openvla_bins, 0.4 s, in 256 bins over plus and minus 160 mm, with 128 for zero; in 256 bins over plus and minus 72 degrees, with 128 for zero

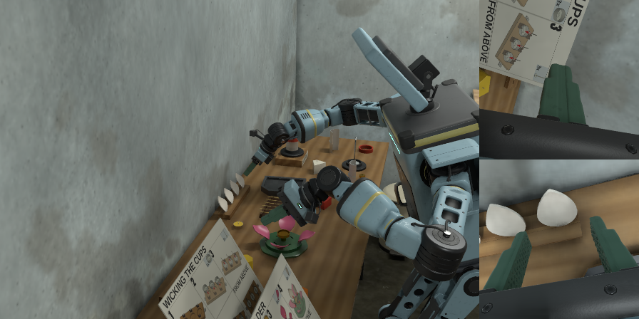R 41 41 2365, -54 68 49, 31 -37 87, 62. L 70 160 1509, -80 49 34, -58 -77 -26, 0. Base. Camera 1096, -2 -92 -40

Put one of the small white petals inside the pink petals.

109 154 144 128 127 128 143 128 128 128 128 128 128 0 128 128 128
